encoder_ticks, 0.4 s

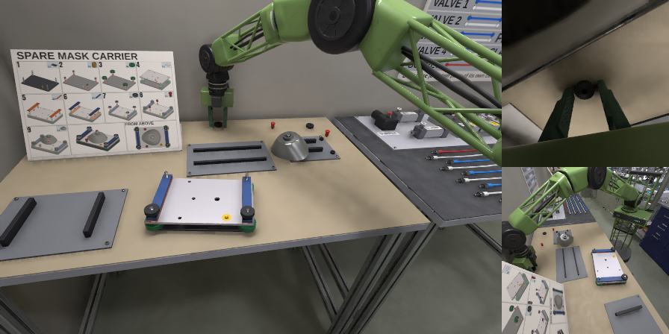R joints 9 66 50 0 64 42, 1128 -171 4, 0 0 -100, -78 -63 0, 41. Torso joints 641. Base. Camera 500 435 446, 49 -65 -58, -77 -64 6
2152,2799,2622,2048,2771,2526,41,641,0,0,2048

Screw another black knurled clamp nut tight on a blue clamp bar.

2152,2799,2623,2048,2771,2526,1,641,0,0,2048
